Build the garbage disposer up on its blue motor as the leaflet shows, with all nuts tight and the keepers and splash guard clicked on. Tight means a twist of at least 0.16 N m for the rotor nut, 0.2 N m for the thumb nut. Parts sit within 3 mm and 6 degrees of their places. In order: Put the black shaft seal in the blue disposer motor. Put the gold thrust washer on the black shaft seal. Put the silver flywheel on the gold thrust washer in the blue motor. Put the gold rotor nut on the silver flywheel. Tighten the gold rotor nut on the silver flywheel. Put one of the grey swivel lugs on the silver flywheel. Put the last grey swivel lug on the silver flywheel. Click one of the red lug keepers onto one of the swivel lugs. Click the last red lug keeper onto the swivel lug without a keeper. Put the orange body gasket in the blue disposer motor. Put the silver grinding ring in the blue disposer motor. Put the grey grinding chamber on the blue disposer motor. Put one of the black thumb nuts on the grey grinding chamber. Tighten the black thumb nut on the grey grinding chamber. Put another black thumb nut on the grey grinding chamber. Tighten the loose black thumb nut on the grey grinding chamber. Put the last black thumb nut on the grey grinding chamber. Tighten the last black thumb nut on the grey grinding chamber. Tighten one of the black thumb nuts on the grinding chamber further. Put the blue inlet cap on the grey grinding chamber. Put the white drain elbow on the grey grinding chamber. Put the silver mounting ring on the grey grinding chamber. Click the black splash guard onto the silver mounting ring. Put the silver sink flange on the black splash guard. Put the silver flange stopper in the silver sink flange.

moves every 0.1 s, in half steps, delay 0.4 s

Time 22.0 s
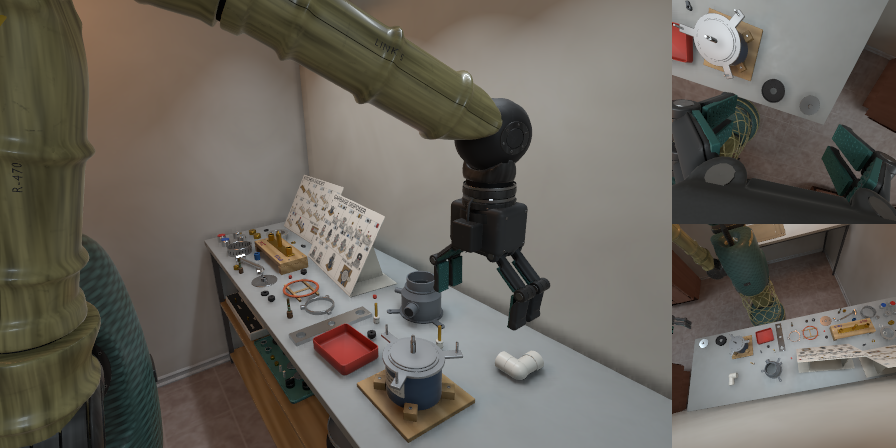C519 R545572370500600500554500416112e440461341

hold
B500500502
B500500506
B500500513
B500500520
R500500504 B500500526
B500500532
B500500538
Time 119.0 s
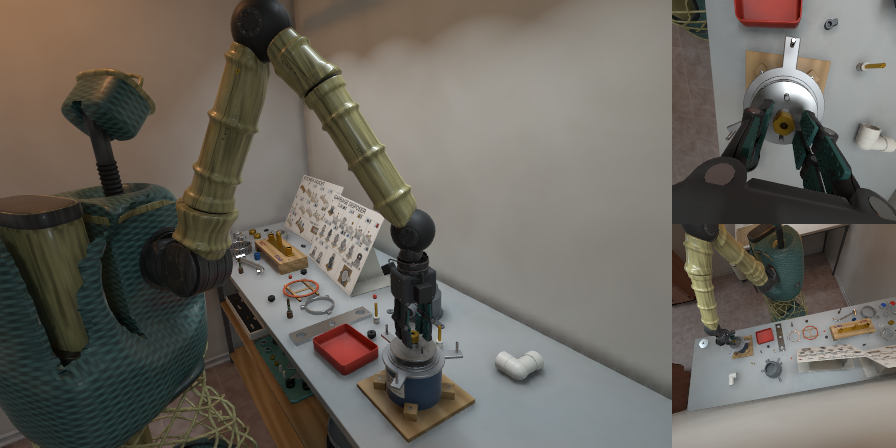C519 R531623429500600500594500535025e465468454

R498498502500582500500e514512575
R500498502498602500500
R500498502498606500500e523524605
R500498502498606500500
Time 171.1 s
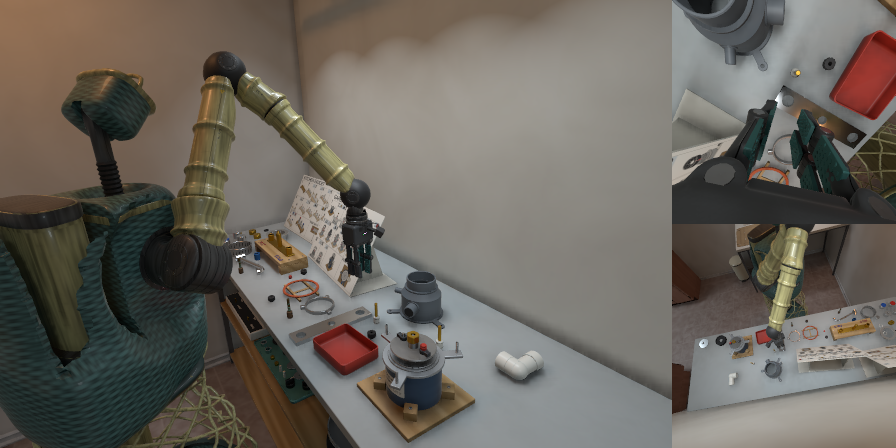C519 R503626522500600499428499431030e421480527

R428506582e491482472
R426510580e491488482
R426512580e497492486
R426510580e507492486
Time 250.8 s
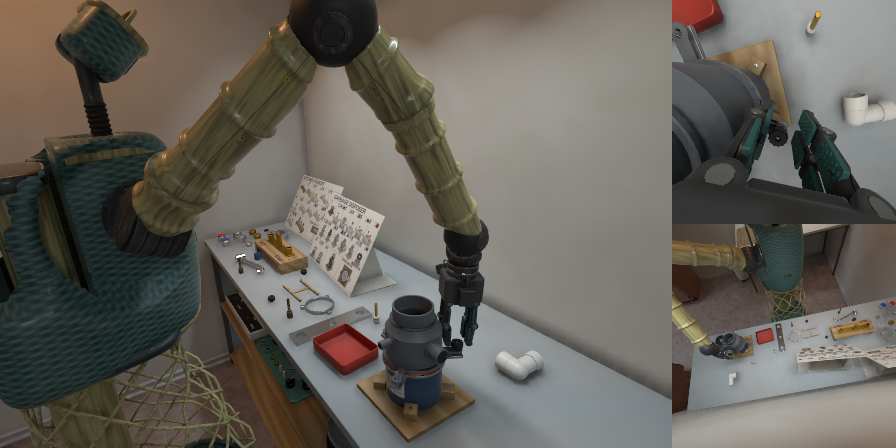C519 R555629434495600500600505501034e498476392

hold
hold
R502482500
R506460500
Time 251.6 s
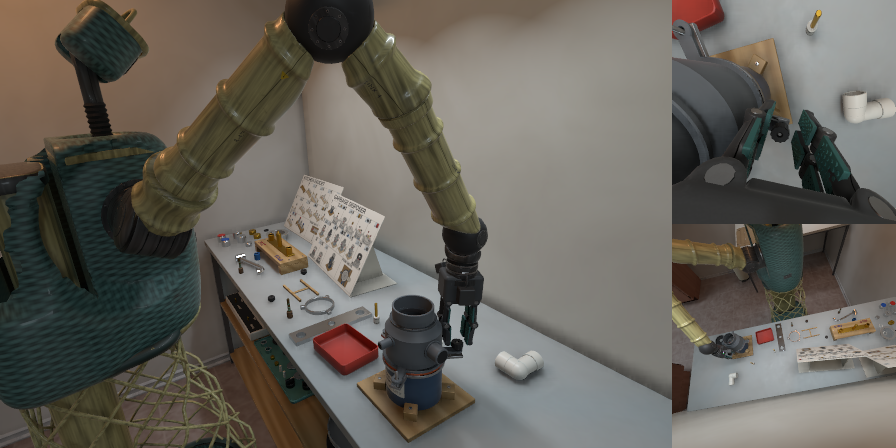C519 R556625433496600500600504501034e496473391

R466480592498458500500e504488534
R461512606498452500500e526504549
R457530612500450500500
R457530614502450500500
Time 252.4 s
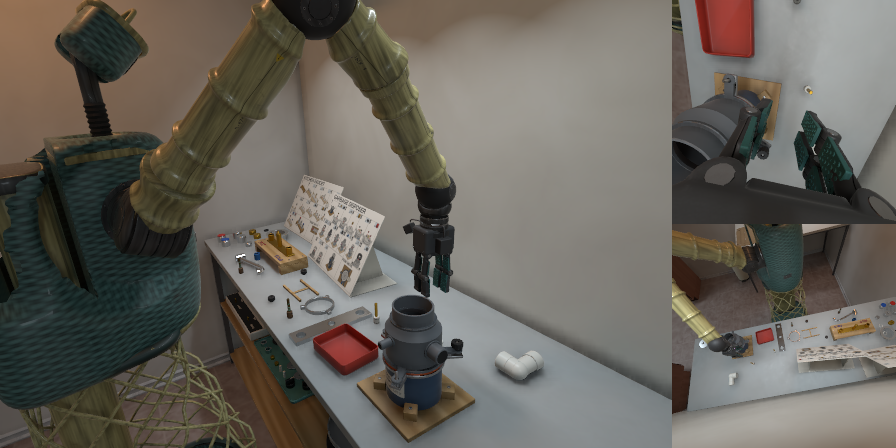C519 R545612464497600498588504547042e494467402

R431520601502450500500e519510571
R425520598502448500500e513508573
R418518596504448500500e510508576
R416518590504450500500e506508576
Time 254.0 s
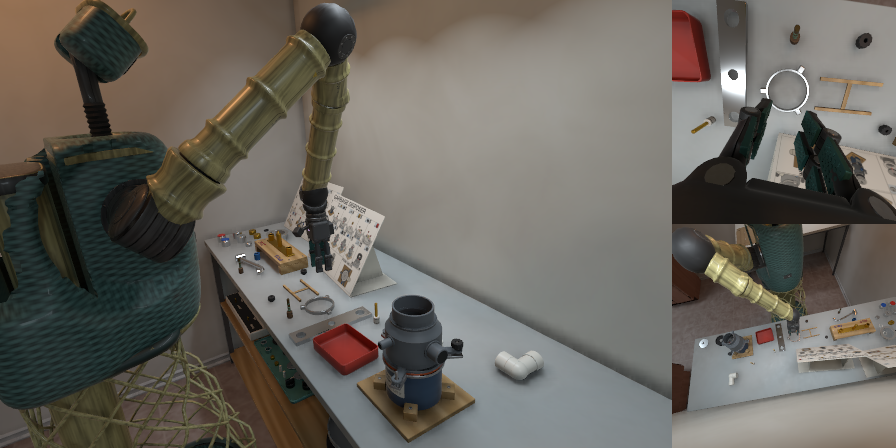C519 R469628536501600499456502590042e493471474

R385536513500448504500e454524590
R396552513500452502500e453538598
R430564509500468502500e458544592
R464566506502486502500e471546573
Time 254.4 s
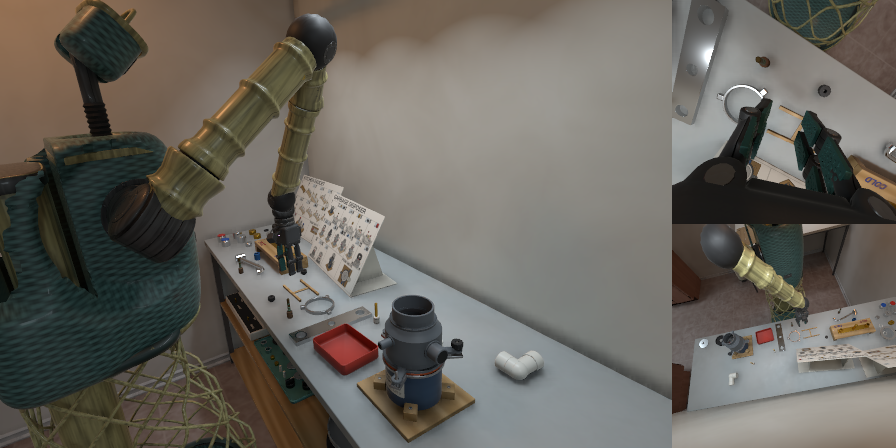C519 R443632541501600500426501567042e482471494

R488554501502496502500
R498536498
R500516500
hold
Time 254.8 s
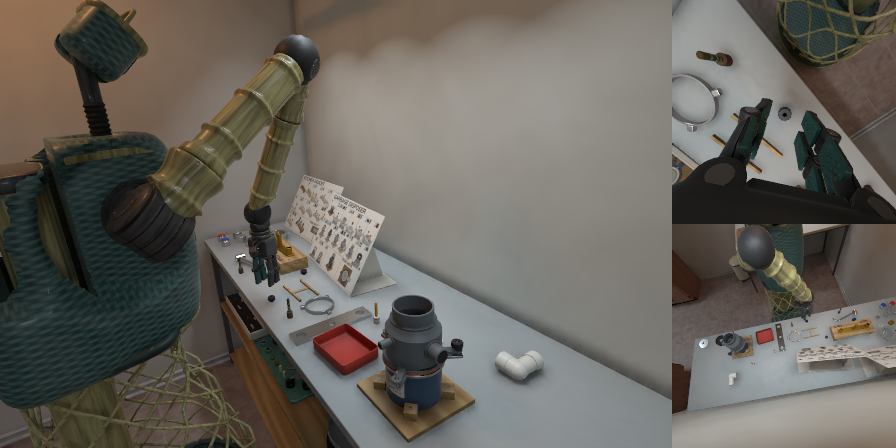C519 R427645543500600500411500546042e473480513

hold
hold
R502500500
R502504500
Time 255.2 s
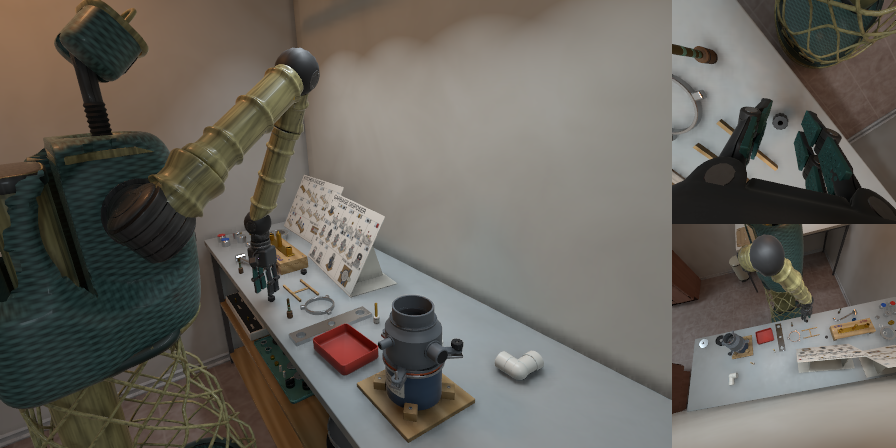C519 R427650543500600500411500546042e473484517

R502520498
R502534496
R502536498
R502530498
R500520496
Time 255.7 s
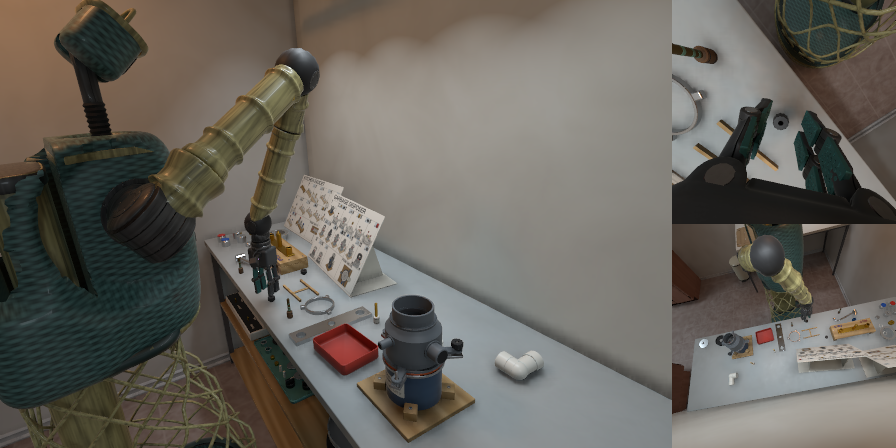C519 R427652543500600500411500546042e473486518

R500512498
R500506500
hold
hold
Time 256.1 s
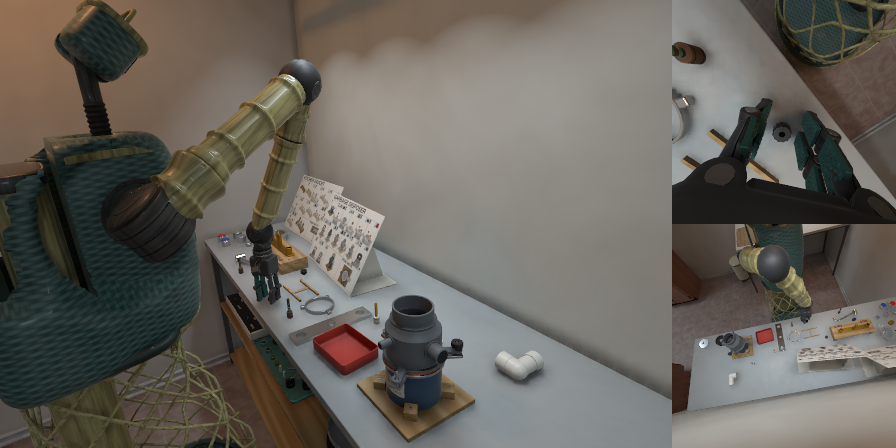C519 R428658542500600500411500546042e473491521

R500500500500500498470
hold
hold
R498498500
R498496500
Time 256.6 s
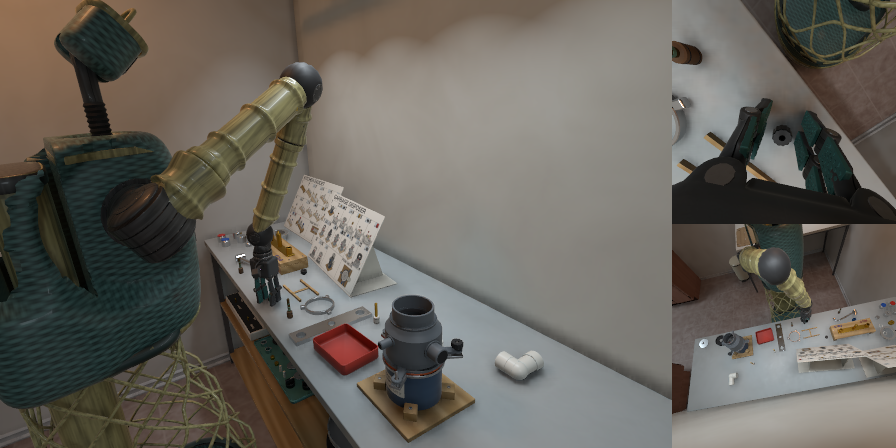C519 R428659542500600500411500546042e474492522

R500480500e499482486
R500464498
R500454498
R500456502
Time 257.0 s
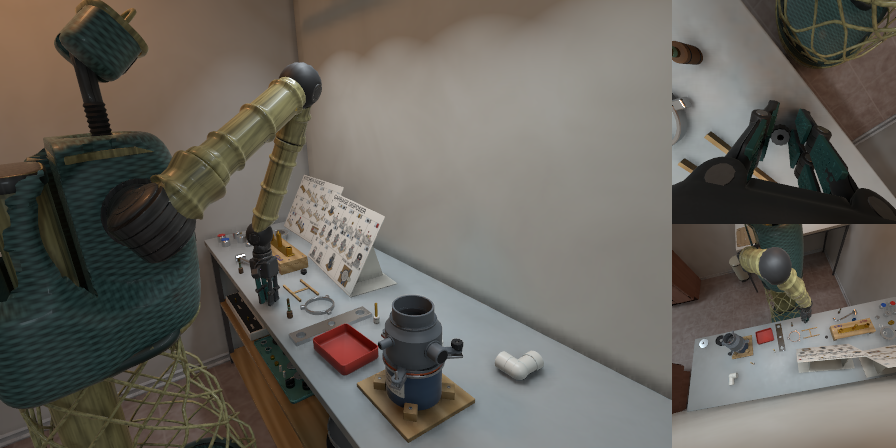C519 R428659542500600500411500546025e473492523

R498476502
R498494500
R500500500
hold
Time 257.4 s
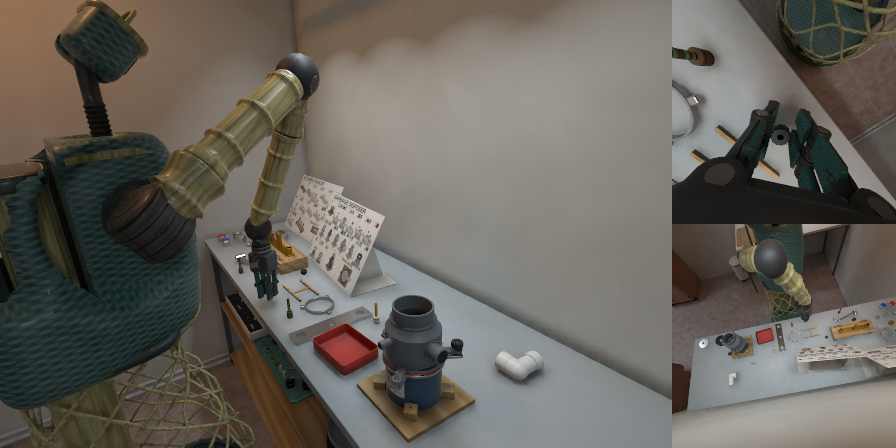C519 R428651542501600500411500546025e471483517

R500496500
R500482500
R504464500
R520446495500502500500e525462443
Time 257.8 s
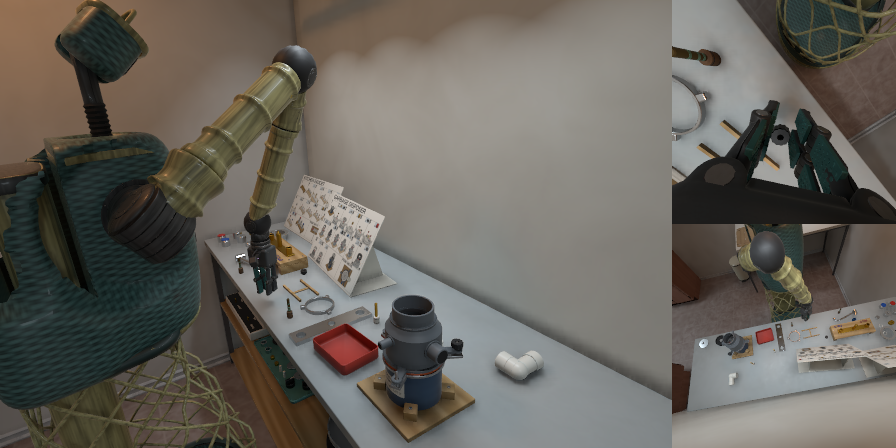C519 R427649542500600500411500546025e471483517

R541436486500504500500e544458418
R569452475498508500500
R588476466498512500500
R596490461498514500500
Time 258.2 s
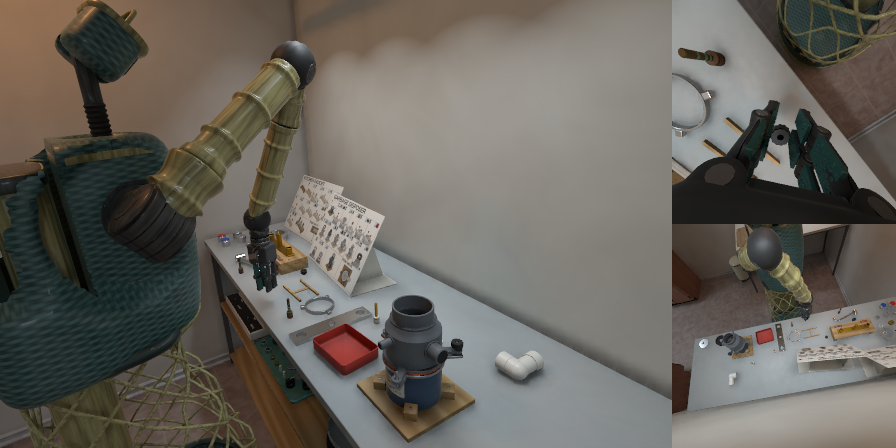C519 R428644542501600500411501546025e473477510

R596492457500514498500
R594492450500512498500e546494416
R591492444498512498500e546496410
R591492438498512498500e540494410
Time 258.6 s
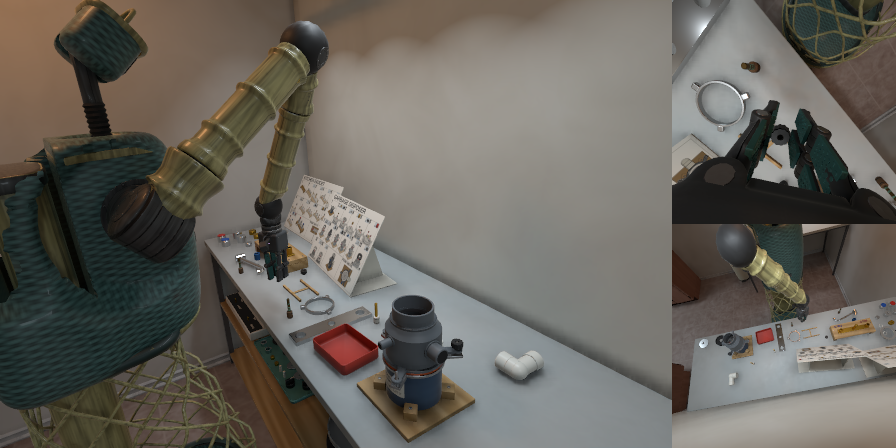C519 R444635536500600500415500552025e485472491

R587492436498514498500e532494408
R583490434498514496500e526494407
R579488430498512496500e521494403
R573482424498512498500
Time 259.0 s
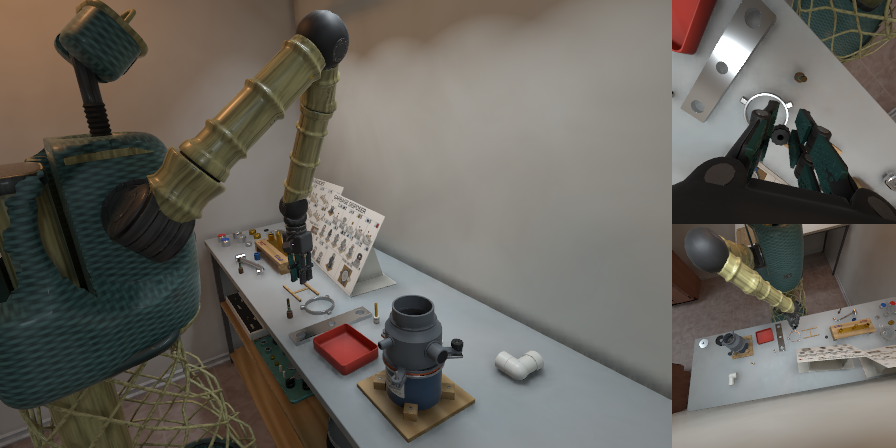C519 R462634527500600500419500559025e493471476

R568480421498514498500
R564478417498514498500
R558476415498512498500e497490388
R554474413498512498500e489492384
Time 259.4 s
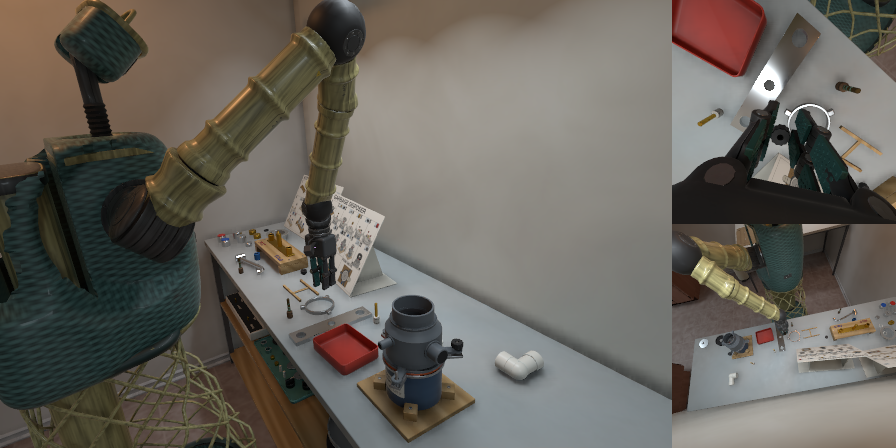C519 R483631510501600499426502568025e501470448

R552470411498512498500e479490387
R546466408498514498500e469488385
R540462406498514498500e459488386
R534460404496512498500e449488386
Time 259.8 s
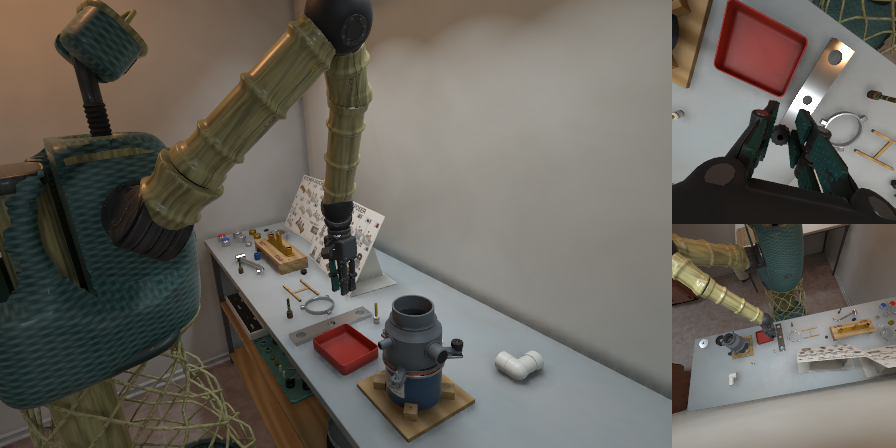C519 R495627494501600499432502574025e501469429

R530460404496512498500e443488395
R527468403496514498500e441490405
R526482407496512498500e445476447
R521510431496508498500e472470509
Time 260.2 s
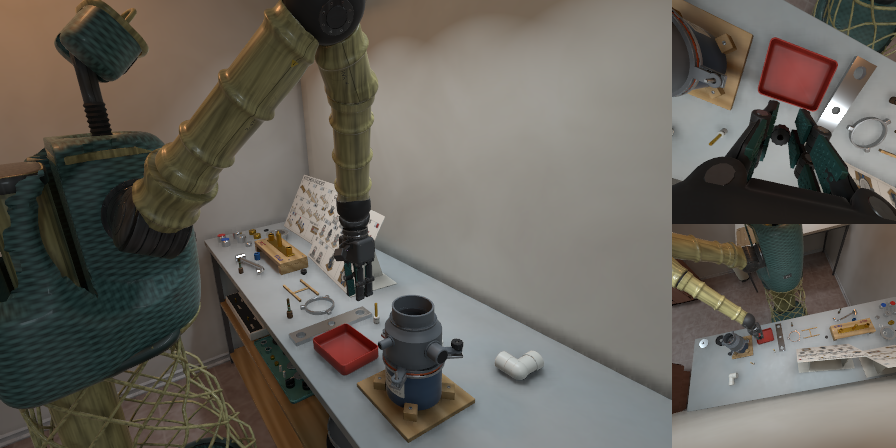C519 R506619471501600499441502581025e492467395

R514534463496506498500
R507538486
R502528494
R498512498
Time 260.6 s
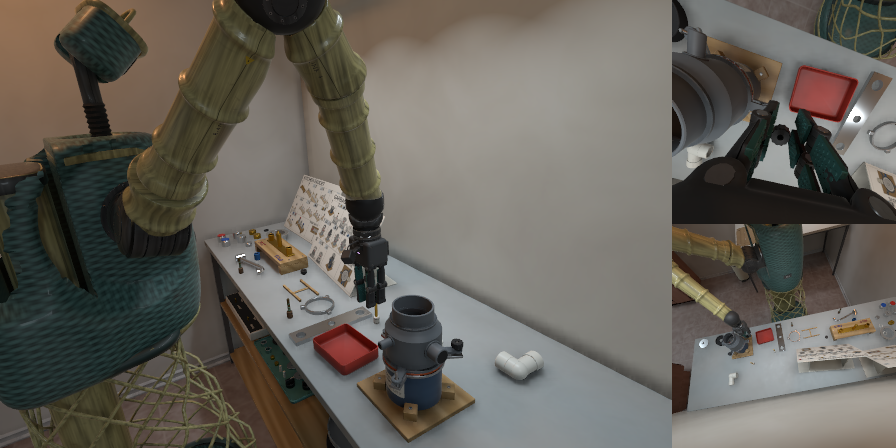C519 R512614450502600498448503585025e482464382

hold
hold
R500500504
R500500502
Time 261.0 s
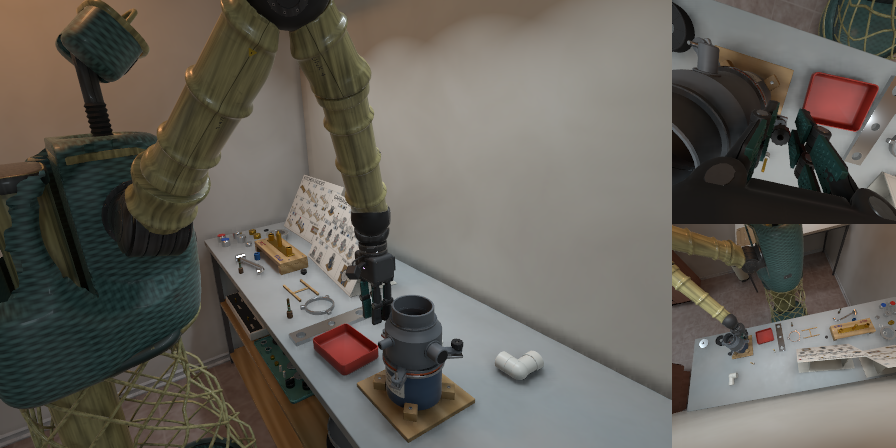C519 R513622447502600496450504586025e486465387

hold
hold
hold
R500500498
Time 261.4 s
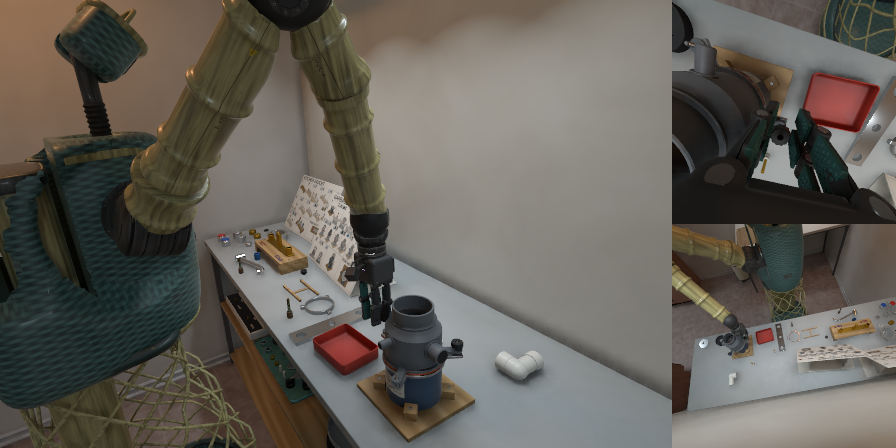C519 R513622447502600496450504586025e486464387

Re495482530
Re493466562
Re492462574
Re491466572
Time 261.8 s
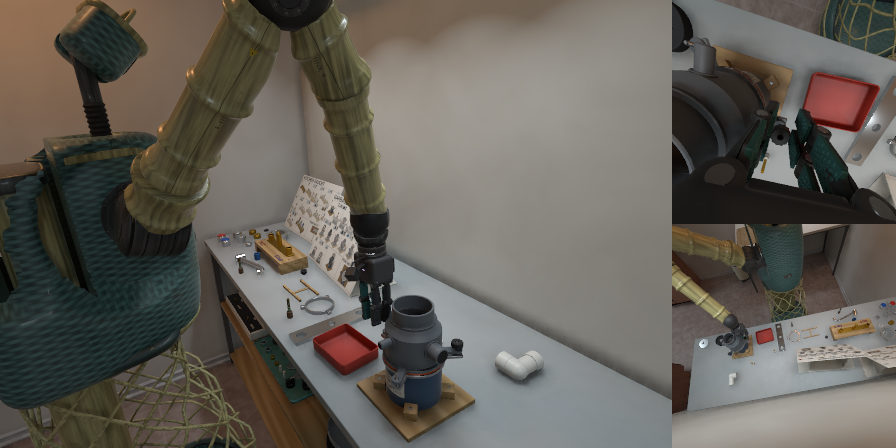C519 R513622447502600496450504586025e486464387

Re491470568
Re491476564
Re491480561
R498498502e493482556
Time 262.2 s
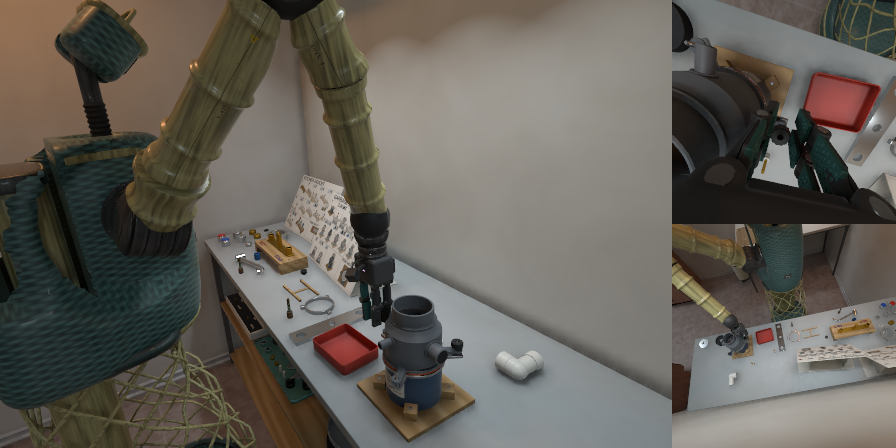C519 R513622447502600496450505586025e484457402

Re494486550
hold
Re498498510
hold
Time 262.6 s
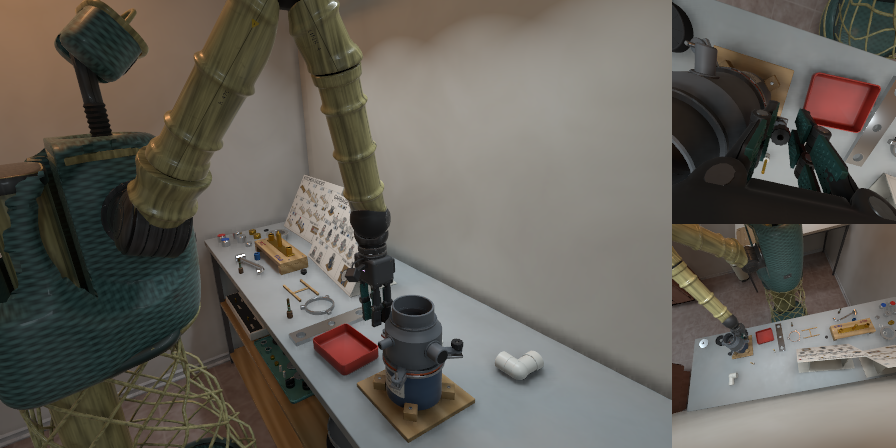C519 R513622447502600496450504586025e482452416

hold
R500500502
R506506506
R512514507
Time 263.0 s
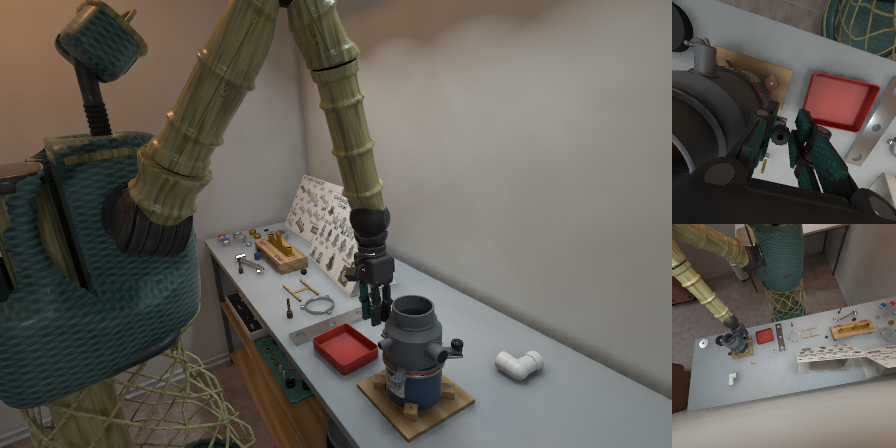C519 R513622447502600496450504586025e482451420

R512522505
R506526504
R502522504
R500514502
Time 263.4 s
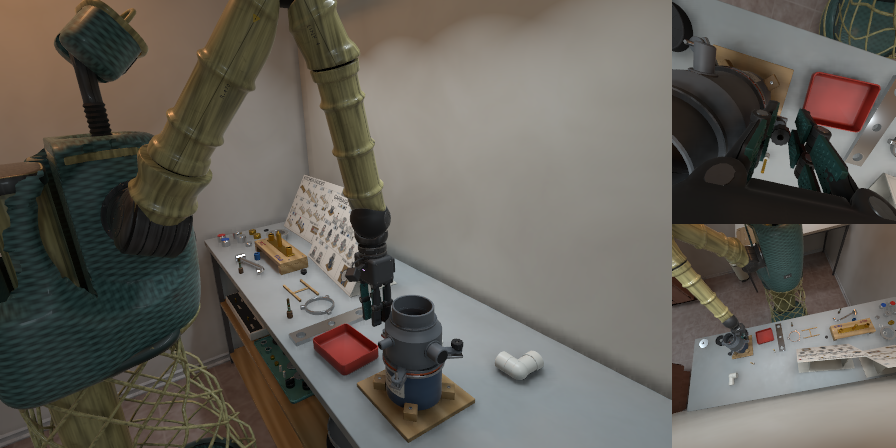C519 R513622448502600496450504586025e482452420

R500508502
R500506502
R500504504
hold
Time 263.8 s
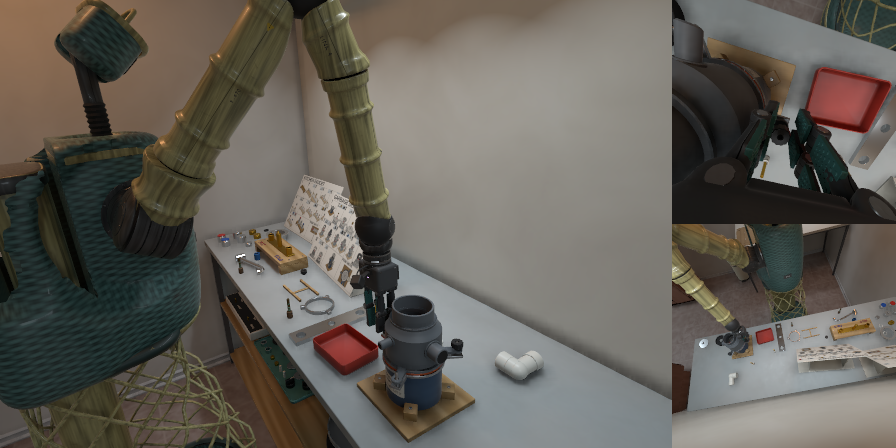C519 R515628449502600496450505586025e488456426

hold
R496502510502548498500
R495502516504598496500
R497500520502616496500
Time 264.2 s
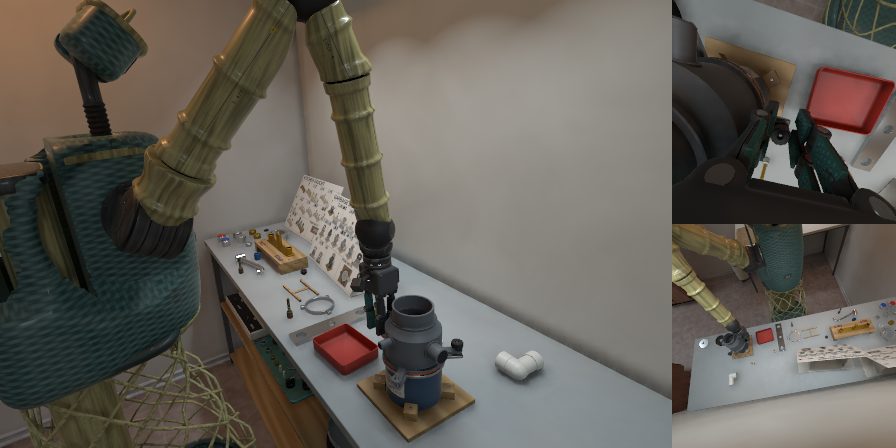C519 R515629448502600496450504587025e488456427

R501500520502618496500
R505500518504618494500
R507500518504612494515e492500550
R505500512504570496508e495500530
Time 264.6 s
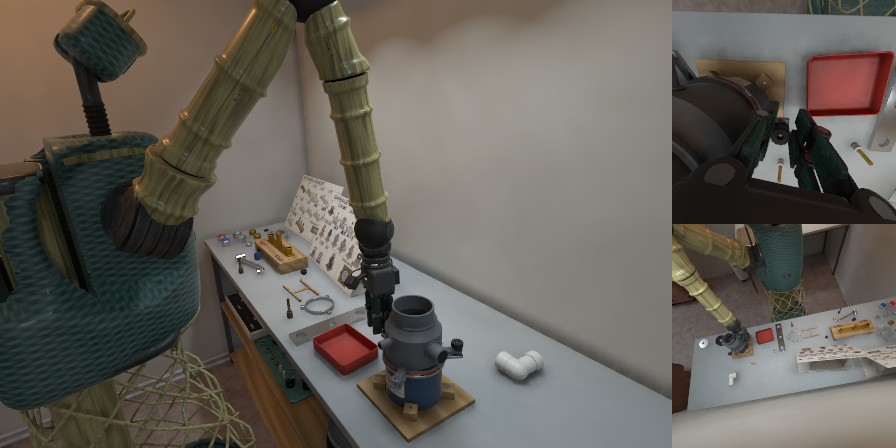C519 R515629450502600496495504600024e487455438

R502500506502524498500
hold
R498498498502492500500
R494496494500450502500
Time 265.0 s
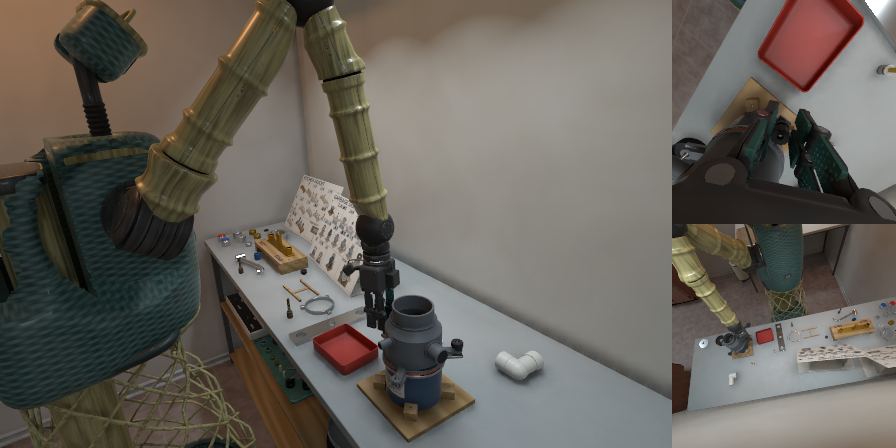C519 R516629453502600496570502572029e485455448

R491496488498406504500
R493498486498386504500
R497500484498384504500
R499498486496384504500e507504438
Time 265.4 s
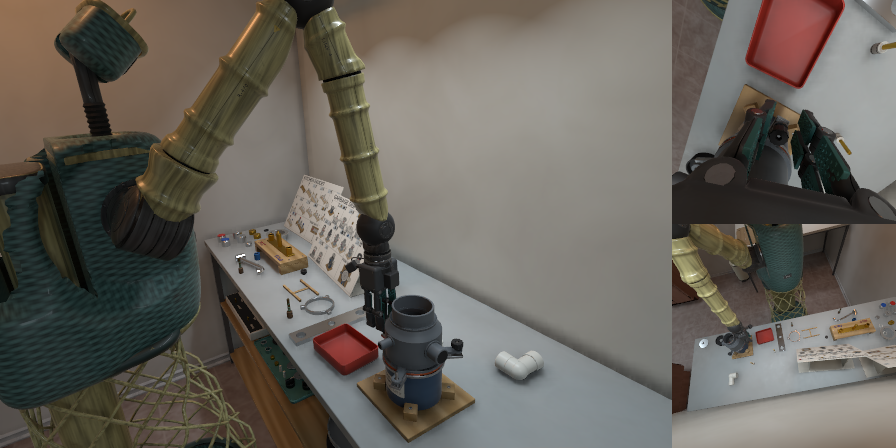C519 R516629453502600496568501574032e486455446

R501498486496392502495e507506438
R504498490496434500500e504504464
R506500492496478500500e500502500
R514500501e502502508
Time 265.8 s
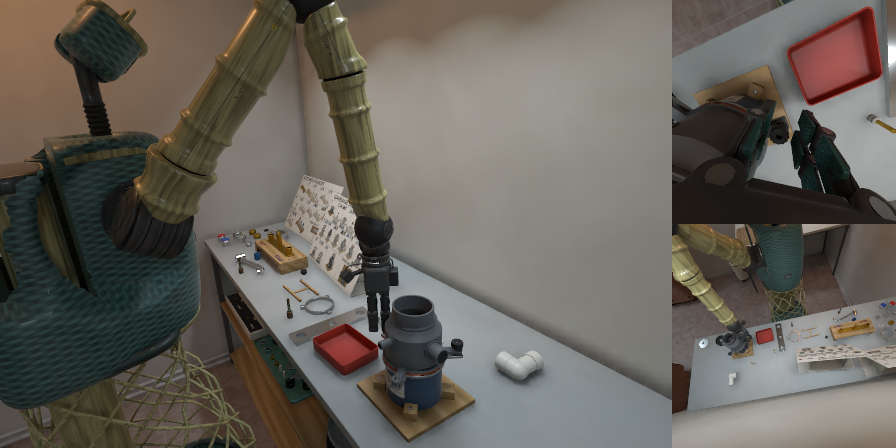C519 R515629450502600497489504599032e487455432

R521500511e508506498
R527502513e510508496
R527502513e510508496
R527500515e510508496
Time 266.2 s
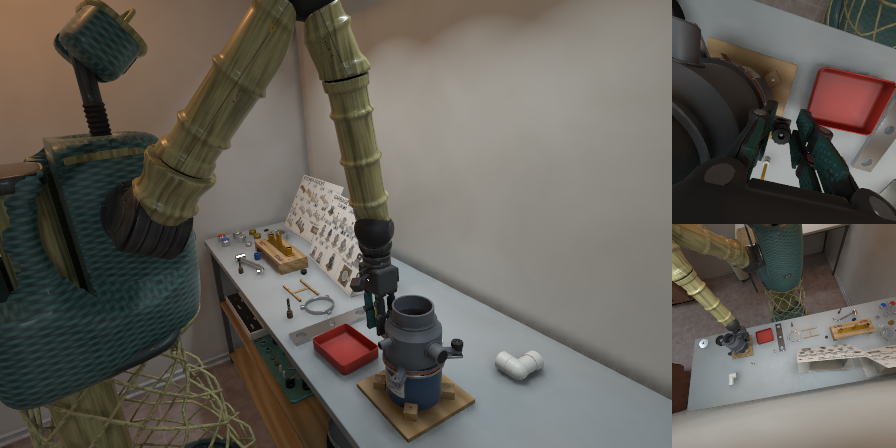C519 R516628448503600495449506586029e488456428

R525500515500500498500e508508500
R513500515
R497500514
R482500505
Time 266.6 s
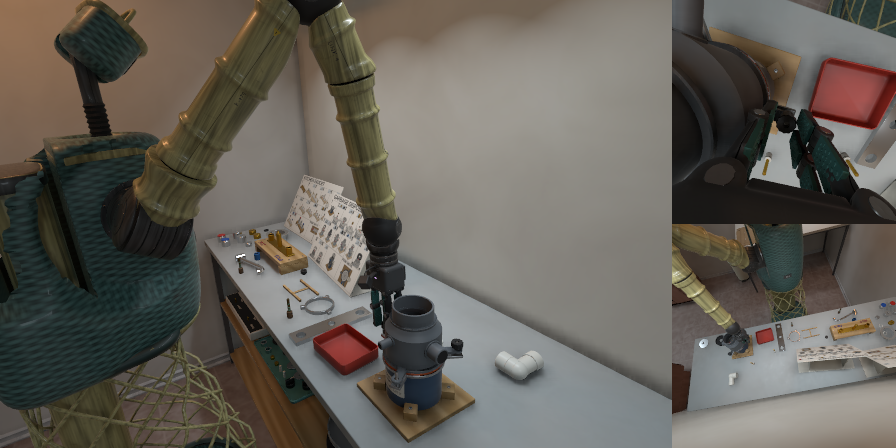C519 R521629451502600495449506586029e490458426

R472500495
R466500492
R463500490
R463500490
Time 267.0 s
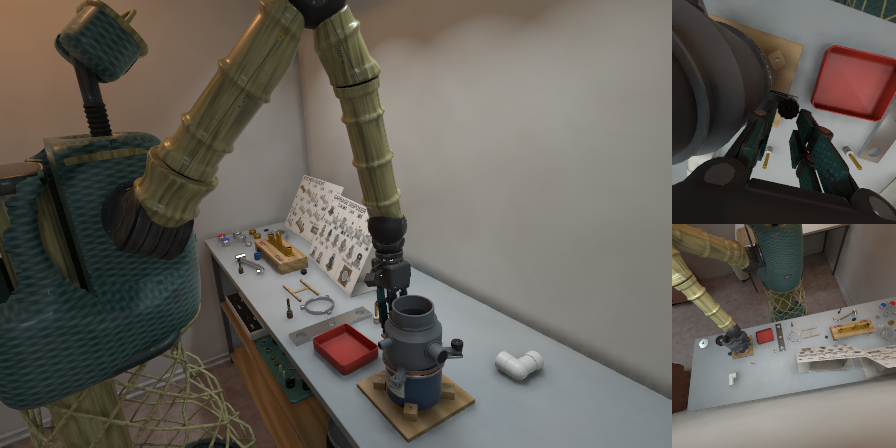C519 R523629453503600495449506586030e490458428

R465498490
R477500489500502502507
R494500490
R512500499
